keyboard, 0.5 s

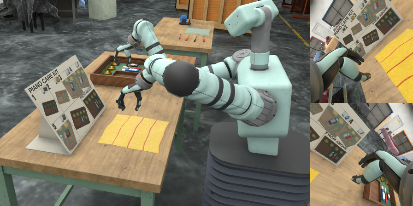R -132 490 1375, 0 100 1, -94 -1 34, 38, tips 13 14 104, 18 65 105, 3 65 106. L -70 532 1009, 0 100 0, 99 0 -15, 38, tips 12 -14 104, 18 -64 105, 4 -65 105. Base. Camera 725, 2 45 89, 100 -4 0

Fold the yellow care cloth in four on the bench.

R> d44 f52 s61 q3 x1 L> a2 f44 w16 e1
